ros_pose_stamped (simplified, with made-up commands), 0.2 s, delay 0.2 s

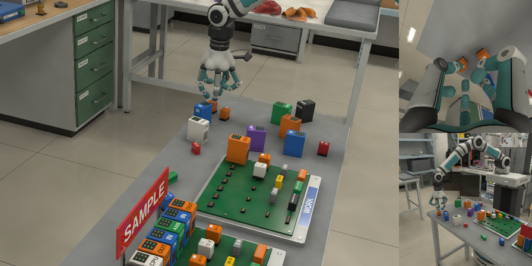R 696 -126 55, -1 0 -100, 30 96 0, 31, tips 0 -23 147, 26 -9 109, 14 20 147, -14 19 146, -25 -8 108. Base. Camera 300 1332 685, 25 -85 -46, -94 -32 8
pose: {position: {x: 0.6956, y: -0.1261, z: 0.0548}, orientation: {x: -0.150, y: -0.989, z: 0.001, w: 0.003}}
gripper: {position: 0.0314}
thumb: {thumb_x: 0.0000, thumb_y: -0.0227, thumb_z: 0.1466}
index: {index_x: 0.0256, index_y: -0.0085, index_z: 0.1087}
middle: {middle_x: 0.0145, middle_y: 0.0196, middle_z: 0.1465}
ring: {ring_x: -0.0143, ring_y: 0.0194, ring_z: 0.1463}
little: {little_x: -0.0254, little_y: -0.0084, little_z: 0.1081}
base: {forward: 0.0000, left: 0.0000, turn_left: 0.000}

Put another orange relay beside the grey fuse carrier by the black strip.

pose: {position: {x: 0.7039, y: -0.1288, z: 0.0484}, orientation: {x: -0.137, y: -0.991, z: 0.000, w: -0.002}}
thumb: {thumb_x: 0.0000, thumb_y: -0.0228, thumb_z: 0.1466}
index: {index_x: 0.0257, index_y: -0.0087, index_z: 0.1089}
middle: {middle_x: 0.0141, middle_y: 0.0189, middle_z: 0.1465}
ring: {ring_x: -0.0140, ring_y: 0.0192, ring_z: 0.1463}
little: {little_x: -0.0255, little_y: -0.0079, little_z: 0.1087}
